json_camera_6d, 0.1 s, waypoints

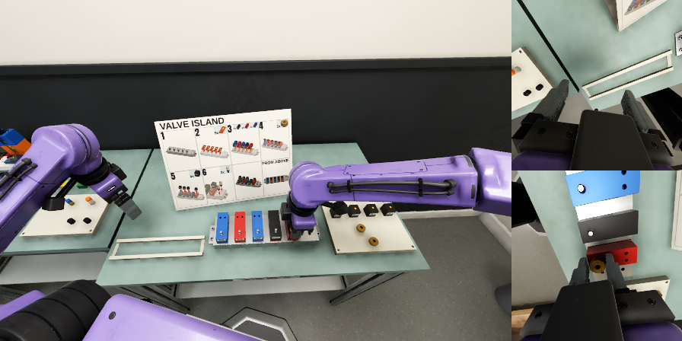R 109 163 555, 0 66 75, -5 -75 66, 31. L -359 91 530, 0 66 75, 84 41 -36, 92. Base. Head 14 49. Camera 606, 0 -66 -75
{"right": {"position": [0.109, 0.163, 0.555], "rotation": [-0.999, 0.036, -0.029, -0.046, -0.749, 0.660], "gripper": 0.031}, "left": {"position": [-0.359, 0.091, 0.530], "rotation": [0.544, -0.630, 0.555, 0.839, 0.410, -0.357], "gripper": 0.092}, "base": [0.000, 0.000, 0.000], "head": [0.249, 0.848]}

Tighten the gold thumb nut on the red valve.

{"right": {"position": [0.109, 0.163, 0.555], "rotation": [-0.895, 0.336, -0.292, -0.445, -0.672, 0.592], "gripper": 0.031}, "left": {"position": [-0.359, 0.091, 0.531], "rotation": [0.544, -0.630, 0.555, 0.839, 0.410, -0.357], "gripper": 0.092}, "base": [0.000, 0.000, 0.001], "head": [0.245, 0.848]}
